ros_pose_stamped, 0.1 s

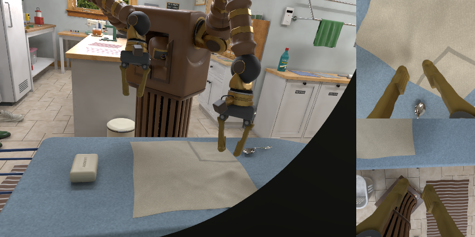R 414 142 1014, 25 18 -95, 48 -88 -4, 26. L 404 478 941, 17 7 -98, 2 -100 -7, 26. Camera 973 629 1235, -81 -45 -37, -53 84 12
right_pose: {position: {x: 0.4136, y: 0.1424, z: 1.0140}, orientation: {x: -0.958, y: -0.240, z: -0.145, w: 0.058}}
right_gripper: {position: 0.0261}
left_pose: {position: {x: 0.4043, y: 0.4779, z: 0.9408}, orientation: {x: -0.996, y: -0.005, z: -0.083, w: 0.036}}
left_gripper: {position: 0.0260}

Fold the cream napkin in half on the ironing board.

right_pose: {position: {x: 0.4469, y: 0.1754, z: 0.9686}, orientation: {x: -0.929, y: -0.306, z: -0.192, w: 0.077}}
left_pose: {position: {x: 0.4726, y: 0.4578, z: 0.9375}, orientation: {x: -0.986, y: -0.096, z: -0.124, w: 0.052}}
